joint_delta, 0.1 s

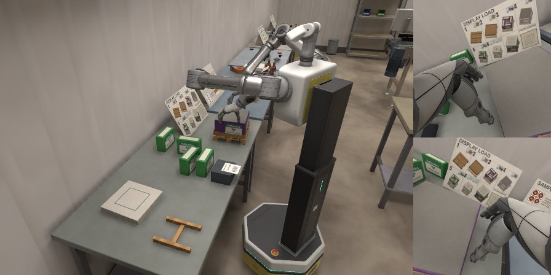R joints 105 44 -123 108 -139 21 -78, 566 -70 169, -11 17 -98, 89 45 -2, 95, tips 9 -6 134, 24 103 137, 7 108 135, -11 108 132. L joints 81 43 -93 135 -133 101 -24, 435 130 176, 11 -18 -98, -76 -65 3, 98, tips 9 6 134, 25 -108 136, 7 -108 136, -11 -108 131. Torso joints 833. Base. Camera -652 1268 986, 65 -56 -51, -65 -76 0

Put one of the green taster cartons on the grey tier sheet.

R499528499522493520499501t500500500i500505498m500500500r500500500 L527536516512531488475484t502490501i500509500m500509500r500509500 B500500500
